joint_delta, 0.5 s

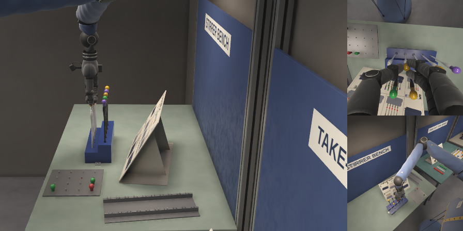R joints 102 17 -113 113 -68 4 110, 642 25 255, 0 0 -100, 29 96 0, 5, tips 0 -14 176, 15 12 178, -15 13 178. Torso joints 912. Base. Camera 268 -1819 866, 36 87 -34, 93 -37 3

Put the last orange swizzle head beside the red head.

R502504492499506500494499t500499500i500501500m500500500 B500500500
